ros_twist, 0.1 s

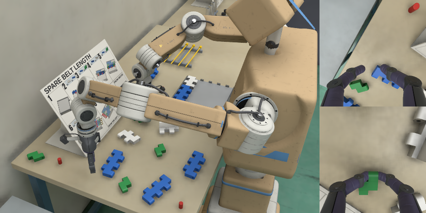R 463 -79 877, 0 0 -100, -59 81 0, 9, tips 0 -12 144, 0 14 145. L 511 279 937, 0 0 -100, 50 -86 0, 29, tips 0 23 146, 0 -23 146. Base. Camera 20 990 1830, 26 -75 -61, -94 -33 0

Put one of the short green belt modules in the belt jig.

right_twist: {linear: {x: -0.005, y: -0.006, z: 0.105}, angular: {x: 0.00, y: 0.00, z: 0.00}}
right_gripper: {position: 0.000}
right_thumb: {thumb_x: 0.000, thumb_y: 0.000, thumb_z: 0.000}
right_index: {index_x: 0.000, index_y: 0.000, index_z: 0.000}
left_twist: {linear: {x: 0.000, y: 0.000, z: 0.000}, angular: {x: 0.00, y: 0.00, z: 0.00}}
left_gripper: {position: 0.030}
left_thumb: {thumb_x: 0.000, thumb_y: 0.000, thumb_z: 0.000}
left_index: {index_x: 0.000, index_y: 0.000, index_z: 0.000}
cmd_vel: {linear: {x: 0.000, y: 0.000}, angular: {z: 0.00}}
